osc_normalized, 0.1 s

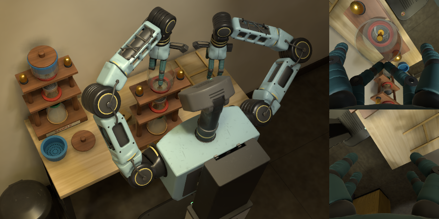R 326 -228 331, 0 0 -100, 87 -50 0, 83, tips 19 -50 131, 19 49 131, -19 49 131, -19 -49 131. L 339 9 450, 1 -1 -100, -76 65 -1, 112, tips 19 66 131, 19 -66 131, -19 -7 130, -19 7 131. Camera -500 546 1671, 46 -32 -83, -50 -87 6

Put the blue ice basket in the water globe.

[0.002, 0.002, 0.000, 0.000, 0.000, 0.000, -0.47, 0.000, 0.000, 0.000, 0.000, 0.000, 0.000, 0.000, 0.000, 0.000, 0.000, 0.000, 0.000, 0.038, 0.144, -0.015, -0.003, 0.001, -0.010, -1.00, 0.000, 0.000, 0.000, 0.000, 0.000, 0.000, 0.000, 0.000, 0.000, 0.000, 0.000, 0.000]
